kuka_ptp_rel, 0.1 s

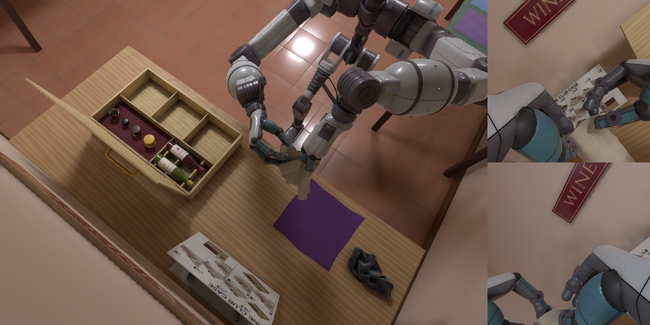R joints 80 19 -32 90 68 -40 75, 876 84 1338, 2 100 0, 100 -2 0, 15, tips 21 40 153, 30 76 155, 6 76 154. L joints 147 33 -108 80 89 -75 44, 854 155 1354, -3 10 -99, -100 1 3, 0, tips 22 -50 152, 30 -69 154, 6 -68 153. Torso joints 480. Base. Camera 1327 168 2197, -37 -18 -91, -59 81 8

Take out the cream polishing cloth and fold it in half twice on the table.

R: GRIP(15.6)
